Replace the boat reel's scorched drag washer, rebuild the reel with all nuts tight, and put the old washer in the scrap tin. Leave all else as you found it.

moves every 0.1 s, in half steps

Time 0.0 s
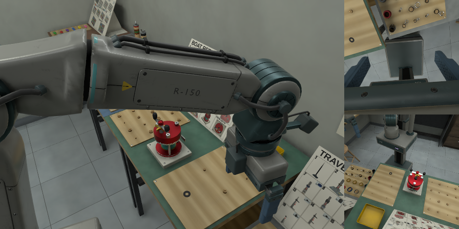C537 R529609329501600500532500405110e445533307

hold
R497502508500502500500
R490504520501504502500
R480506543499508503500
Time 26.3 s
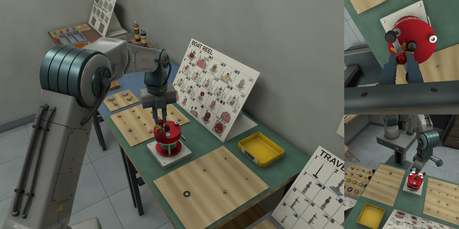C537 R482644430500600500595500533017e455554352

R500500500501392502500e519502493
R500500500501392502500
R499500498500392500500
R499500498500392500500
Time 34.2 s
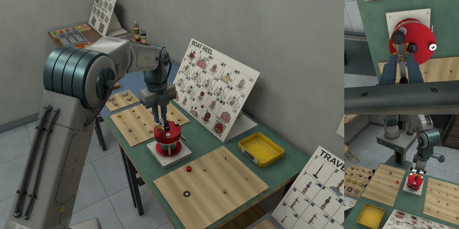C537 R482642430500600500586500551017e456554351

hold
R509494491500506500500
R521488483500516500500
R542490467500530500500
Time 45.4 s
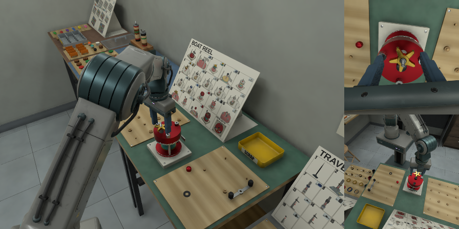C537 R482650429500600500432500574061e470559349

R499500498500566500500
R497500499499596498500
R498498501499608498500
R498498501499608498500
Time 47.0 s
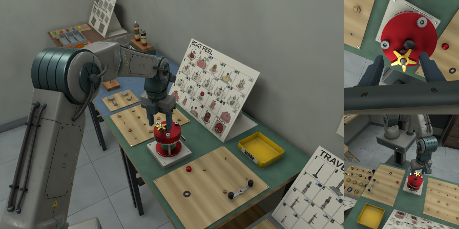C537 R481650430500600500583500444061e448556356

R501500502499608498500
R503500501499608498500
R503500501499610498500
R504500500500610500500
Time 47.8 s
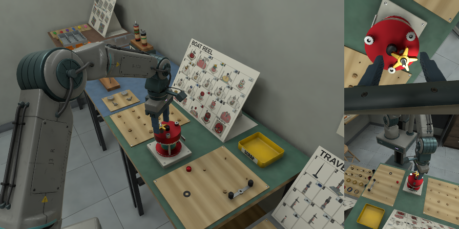C537 R482650431500600500447500415061e438559361

R501500497499610498500
R501498497500586500500
R502500499500544500500
R502500499
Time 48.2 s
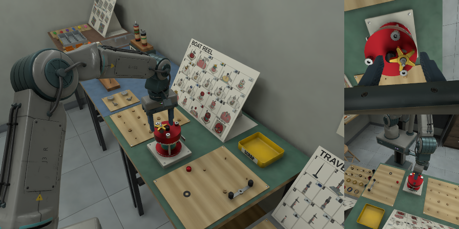C537 R482650430500600500409500459061e434560363

hold
hold
hold
R500500500500500500460
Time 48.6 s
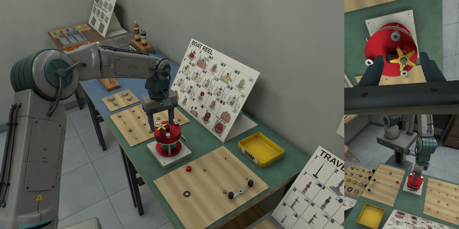C537 R482650430500600500409500459061e434560363

R500500500500500500460
R500500500500500500460
R500500500500500500490
R500500500500492500490
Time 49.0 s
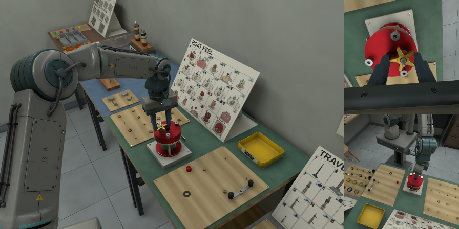C537 R482650430500600500409500459041e434560364

R500500500500456500490
R498498501500418500500
R498498501501396502500
R498498501501392502500
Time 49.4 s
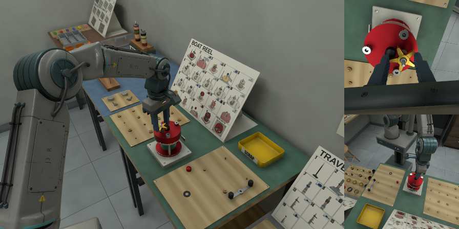C537 R482650431500600500438500421041e437559362

R498500501501392502500
R498500501501392502500
R497500499501390502500
R497500499501390502500e522494490
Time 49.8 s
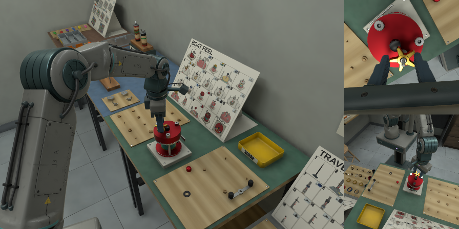C537 R481650431501600500511500401041e443557359

R497500499501390502500
R497500499499392503500
R497500499499392503500
R499500498499392503500
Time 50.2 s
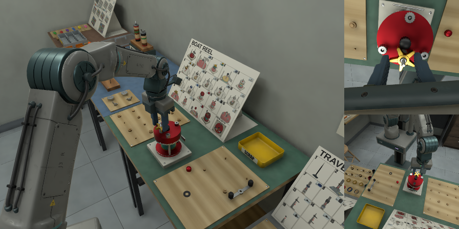C537 R481650430501600500577499436041e447556357

R499500498499390503500
R499498498499390503500
R499498498499390503500
R499498498499392503500
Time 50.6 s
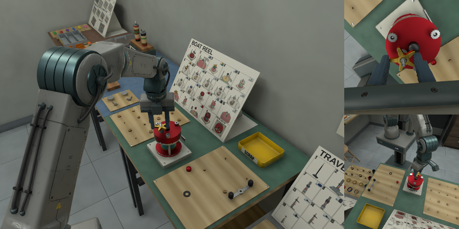C537 R481650430501600500600499508041e453555354

R501498497500392504500
R501498497500390504500e524502491
R501500497499390503500
R502500499499392503500
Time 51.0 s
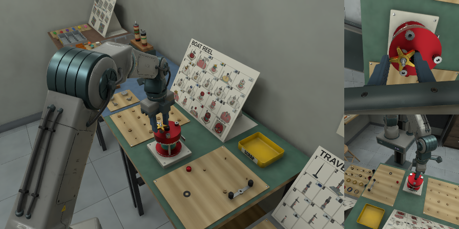C537 R481650429501600501565499576041e458555352

R502500499499392503500
R502500499499390503500
R502500499499390503500
R502500499498390501500
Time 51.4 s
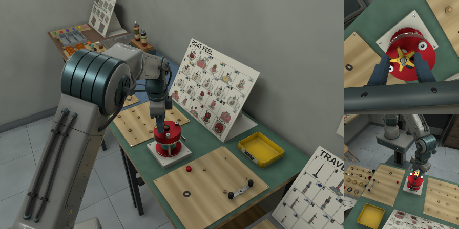C537 R482650429500600501494499600041e464556350

R501500502498392501500
R501498502498398501500
R500498500498434501500
R500500500498472501500
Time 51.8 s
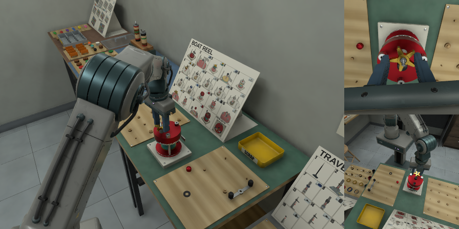C537 R482650429500600501434499575041e470558348

hold
hold
R500500500498502501520
hold
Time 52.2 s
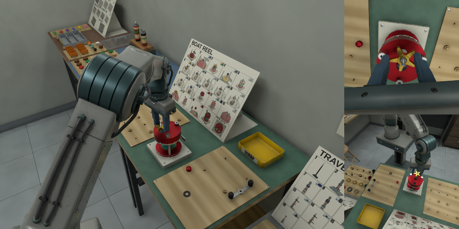C537 R482650429500600501433499574041e470559348

hold
R499500498
R499498498500506500500
R499500498500542500500
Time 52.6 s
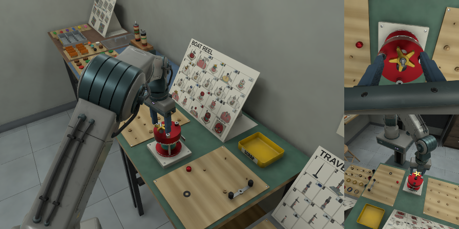C537 R482650429500600500434500575061e470559348

R499500498500582500500
R497500499499604498500
R497498499499610498500
R497500499500610500500
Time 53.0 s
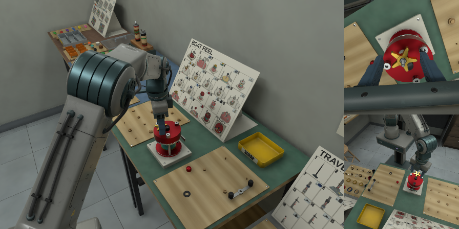C537 R482650429500600500493500600061e465557350

R497500499500610500500
R498498501499608498500e465494514
R496498502499608498500
R496500502500608500500
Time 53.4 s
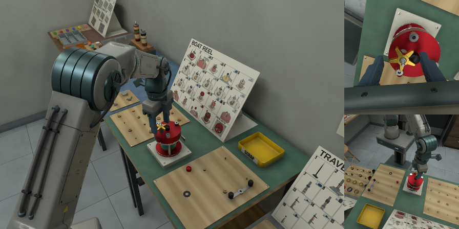C537 R481650430500600500565500576061e458556352

R498502501500610500500
R501500502500610500500
R499498503499608498500
R501498502499608498500
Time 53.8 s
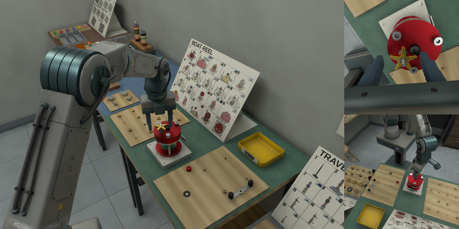C537 R481650430500600500600500509061e453555354

R499500503500610500500
R502500504500610500500
R504500503500608500500
R503500501500608500500e470506516
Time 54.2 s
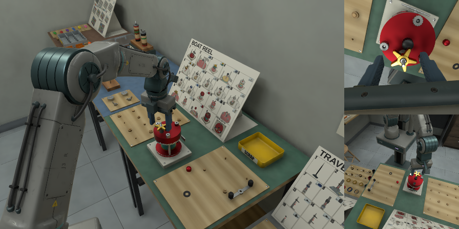C537 R481650431500600500578500437061e448556357

R500502500500608500500
R500500500499610498500
R504500500497610499500
R504498500500608500500
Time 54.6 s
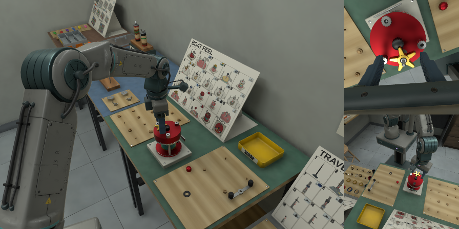C537 R482650431500600500511500401061e442557359

R503500501500608500500
R502500499500608500500
R502500499499610498500
R503500496499610498500
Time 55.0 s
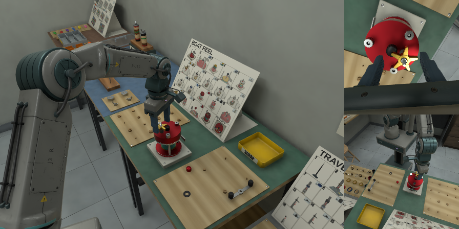C537 R482650431500600500439500421061e438559362

R501500497500602500500
R501500497500566500500
hold
hold
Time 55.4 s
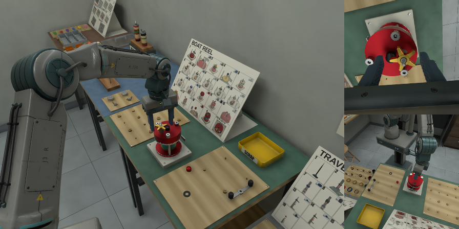C537 R482650430500600500409500459061e434560363

hold
R502500499500500500460
R500500500500500500460
R500500500500500500460
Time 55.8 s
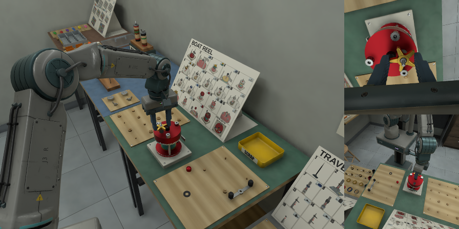C537 R482650430500600500409500459041e434560363

R500500500500500500490
R500500500500492500490
R501500502500456500490
R499500503500418500500
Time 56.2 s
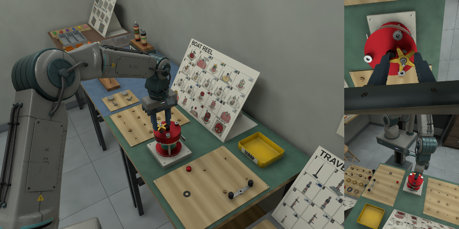C537 R482650430500600500419500442041e435560363

R499500503500396500500e518492491
R499500503501392502500
R496500502501390502500
R496500502501390502500
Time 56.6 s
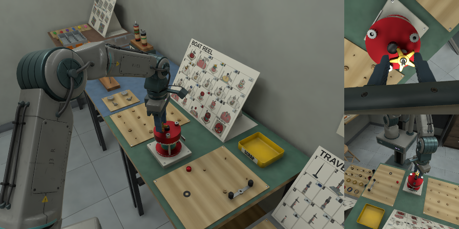C537 R482650431500600500482500402041e440558361

R496500502501390502500
R498500501501392502500
R497500499501392502500
R497500499499392503500
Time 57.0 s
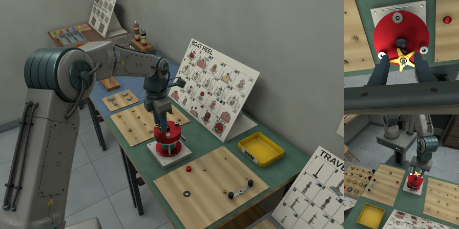C537 R481650431501600500555500417041e445556358

R497500499499390503500
R497500499499390503500e522498490
R499500498499390503500
R499500498499392503500
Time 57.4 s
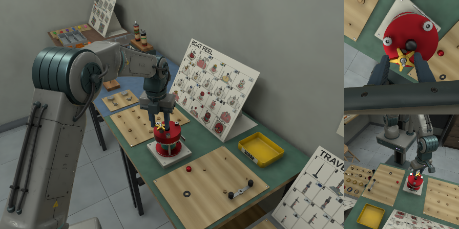C537 R481650430501600500598499479041e450556356

R499500498500392504500
R499500498500390504500
R501500497500390504500
R501500497500392504500
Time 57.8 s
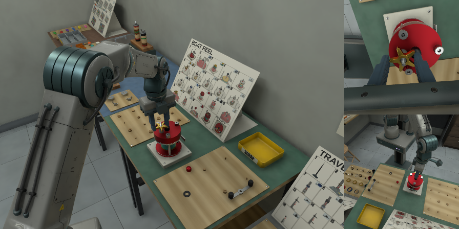C537 R481650430501600500584499554041e455555353

R502500499499392503500
R502500499499390503500
R502500499499390503500
R502500499497392504500e526508494
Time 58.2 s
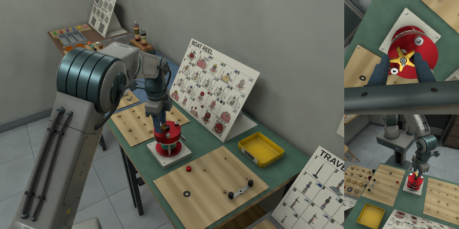C537 R482649429501600501523499597041e461556350

R503500501497392504500
R503500501499390503500
R503500501498390501500
R503500501498398501500
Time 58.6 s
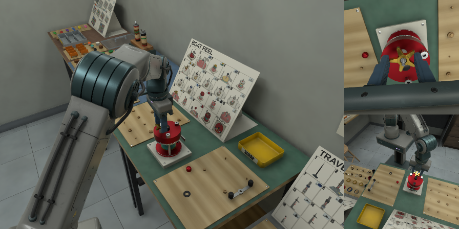C537 R482649429500600501449500586041e467557349

R501500502498434501500
hold
hold
hold
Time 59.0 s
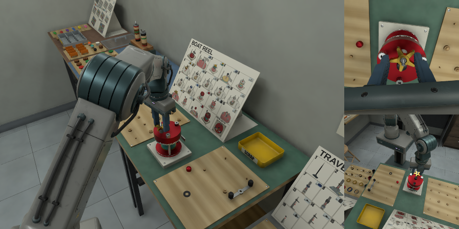C537 R482649429500600500433500574041e470558348

R500500500500500500520
hold
hold
hold
R500500500498524501500
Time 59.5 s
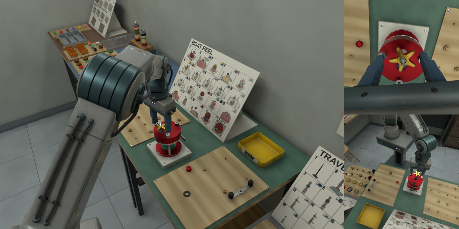C537 R482649429500600500432500574061e470558348

R499500498498566501500
R496500497499596498500
R496500497499608498500
R497500499499608498500
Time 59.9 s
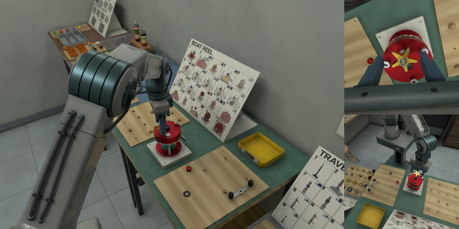C537 R482649429500600500484500599061e465557350

R500500500500610500500
R498498501499610498500
R497498499499610498500e464494513
R496500502499608498500
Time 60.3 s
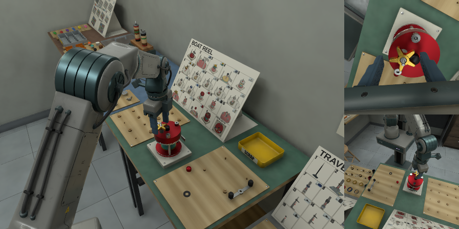C537 R481649429500600500558500582061e459556352

R496500502500608500500
R499500503500608500500
R501500502499610498500
R499500503499610498500
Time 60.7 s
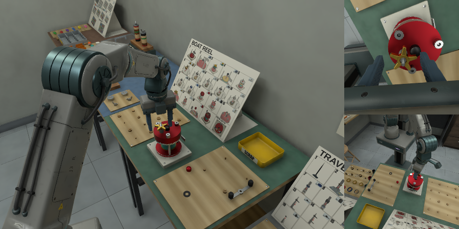C537 R481650430500600500598500518061e454555354

R499500503499608498500
R501500502500608500500
R501500502500608500500
R503500501500610500500
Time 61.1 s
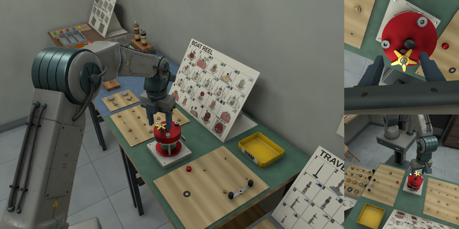C537 R481650430500600500583500445061e449556356

R503500501499610498500
R503500501499608498500e469506515
R503500501500608500500
R503500501500608500500
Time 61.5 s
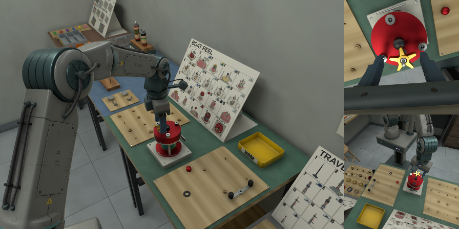C537 R481650431500600500521500402061e443557359

R504500498500610500500
R502500499499610498500
R502500499499608498500
R504500498499608498500
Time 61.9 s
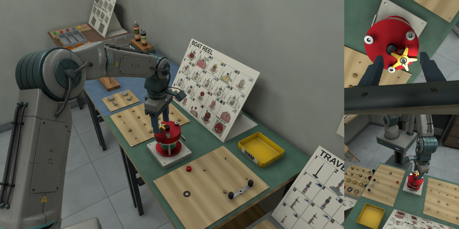C537 R482650431500600500447500415061e438558361

R503498496500608500500
R501498497500586500500
R500500500500546500500
hold
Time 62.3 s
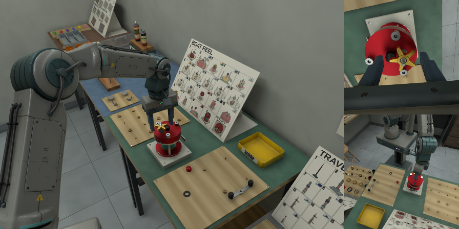C537 R482650430500600500409500459061e434560363

hold
hold
R500500500500498500460
R502500499500500500460
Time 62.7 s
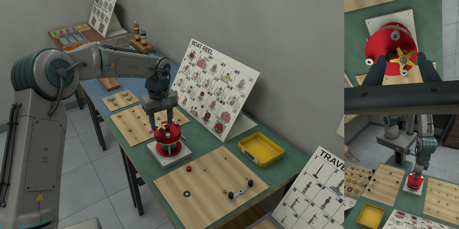C537 R482650430500600500409500459042e435560363

R501498497500500500460
R502498499500500500490
R500498500500476500490e498500501
R500500500500436500490
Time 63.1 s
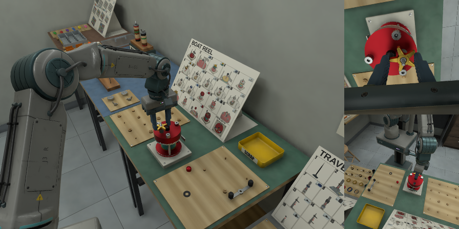C537 R482650430500600500414500449041e434560363

R498500501500404500500
R498500501501394502500
R498500501501392502500
R498500501501392502500
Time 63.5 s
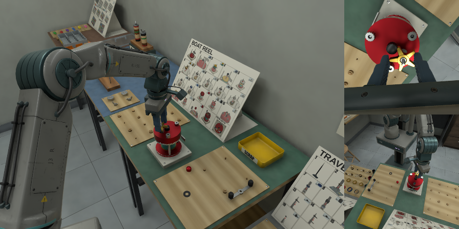C537 R482650431500600500472500404041e439558361

R497500499501392502500
R497500499501392502500
R497500499501392502500
R499500498501392502500
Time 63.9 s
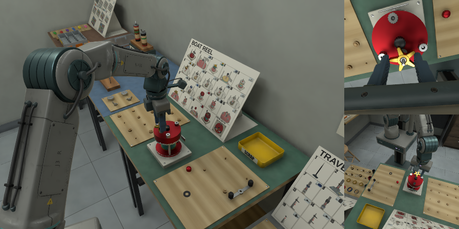C537 R481650430501600500546500411041e444556358

R499500498501390502500
R499500498499390503500e522498490
R499500498499392503500
R499500498499392503500
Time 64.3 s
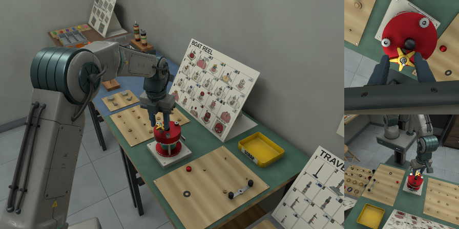C537 R481649430501600500595499468041e449555356

R501500497499392503500
R501500497499392503500
R501500497499392503500
R501500497499392503500
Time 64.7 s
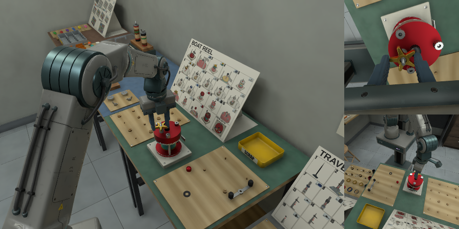C537 R481649429501600500590499543041e455555353

R502500499499392503500
R502500499499392503500
R502500499499392503500
R502500499499390503500e525506492
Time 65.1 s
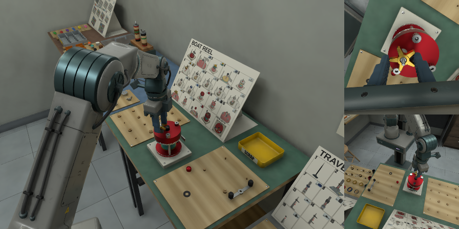C537 R482649429501600501535499594041e460556351

R502498499497390504500
R503496501499392503500
R503494501501392502500
R503492501501392502500
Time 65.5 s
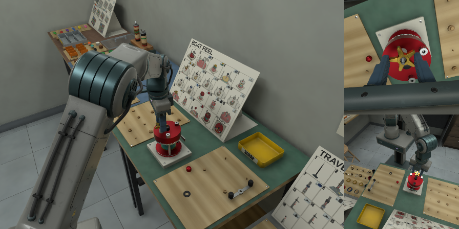C537 R482648429500600500460500592041e466557349

R503492501500392500500
R501490502500392500500
R501490502501414502500
R500494500501456502500
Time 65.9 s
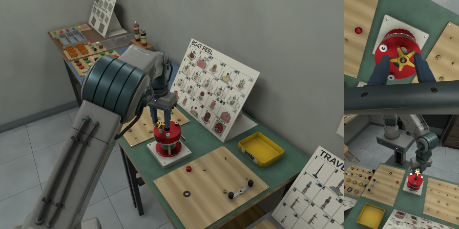C537 R482647430500600500412500548041e472559348

hold
hold
R500500500
R500492500500500500500
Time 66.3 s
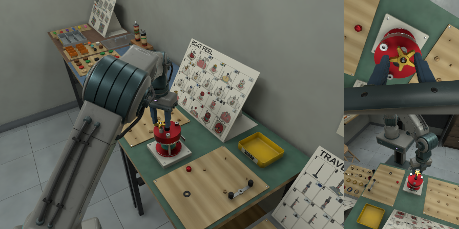C537 R483647430500600500412500547041e472559347

R500478500
R501466493500512500500
R504466480500534500500
R506476466499562498500
